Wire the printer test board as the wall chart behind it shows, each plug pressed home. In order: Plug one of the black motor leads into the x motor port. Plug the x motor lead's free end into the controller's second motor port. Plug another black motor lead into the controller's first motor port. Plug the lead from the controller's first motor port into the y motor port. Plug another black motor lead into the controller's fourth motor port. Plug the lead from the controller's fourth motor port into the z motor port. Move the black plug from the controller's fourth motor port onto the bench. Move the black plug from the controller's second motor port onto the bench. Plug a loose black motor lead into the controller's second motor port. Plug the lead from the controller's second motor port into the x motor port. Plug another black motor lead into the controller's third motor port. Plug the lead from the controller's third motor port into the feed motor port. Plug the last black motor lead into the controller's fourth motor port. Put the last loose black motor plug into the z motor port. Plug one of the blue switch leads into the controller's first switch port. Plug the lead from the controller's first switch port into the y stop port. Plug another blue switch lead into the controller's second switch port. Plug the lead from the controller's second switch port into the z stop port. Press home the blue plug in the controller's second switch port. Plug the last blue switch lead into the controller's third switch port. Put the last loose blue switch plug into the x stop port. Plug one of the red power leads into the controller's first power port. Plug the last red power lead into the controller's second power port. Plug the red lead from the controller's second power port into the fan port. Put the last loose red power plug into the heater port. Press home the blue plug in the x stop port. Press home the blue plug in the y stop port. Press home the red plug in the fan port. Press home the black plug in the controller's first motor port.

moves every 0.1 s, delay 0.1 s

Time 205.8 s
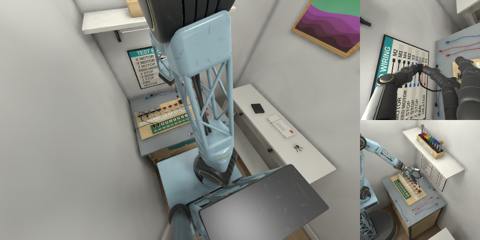C557 R507630441527549583524580445009t500483676i530594676m500515678r470595676e502506312

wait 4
R503500499499500499500
R507501498496500497500
R512502497493501495500
R514503496490502494500
R515505494489502493500
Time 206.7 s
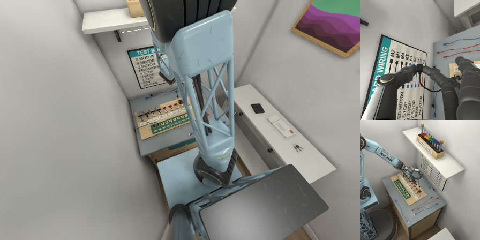C557 R511631440530553579528575440009t500483676i530594676m500515678r470595676e503506311

R514506492489501493500
R514506490489501493500
R513504489489502494500
R512503487489502494500
R510503485489502493500
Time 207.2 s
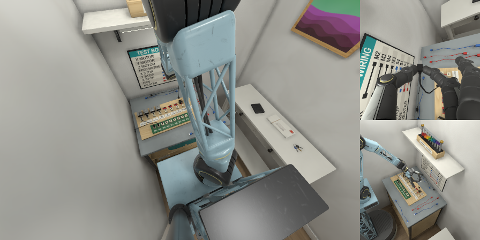C557 R518634435539563567534558426009t500483676i530594676m500515678r470595676e505505311

R510504484489502493500
R511504484488502493500
R511504483488502493500
R510504481488502494500
R510503478488502494500
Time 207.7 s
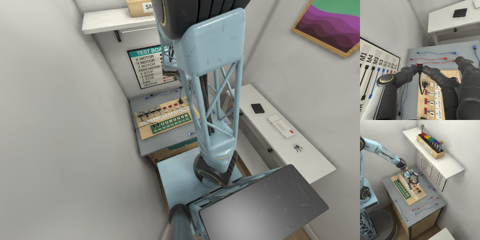C557 R523636427548569554538539416009t500483676i530594676m500515678r470595676e507505311

R509502476488502494500
R508501472489502494500
R506501470489502494500
R507502469488502494500
R508503469488502494500
